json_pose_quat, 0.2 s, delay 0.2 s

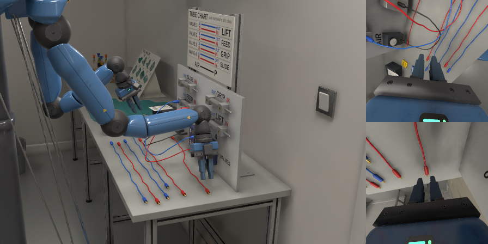R 578 -308 63, -2 -37 -93, 100 -6 0, 18. L 441 162 199, 41 10 -91, -89 -17 -42, 19. Base. Camera -19 -1608 734, 34 89 -31, 94 -35 2
{"right": {"position": [0.578, -0.308, 0.063], "rotation": [0.131, 0.714, 0.674, -0.139], "gripper": 0.018}, "left": {"position": [0.441, 0.162, 0.199], "rotation": [0.173, -0.752, 0.622, -0.132], "gripper": 0.019}, "base": [0.000, 0.000, 0.000]}

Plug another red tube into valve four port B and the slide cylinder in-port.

{"right": {"position": [0.579, -0.309, 0.057], "rotation": [0.144, 0.714, 0.668, -0.153]}}
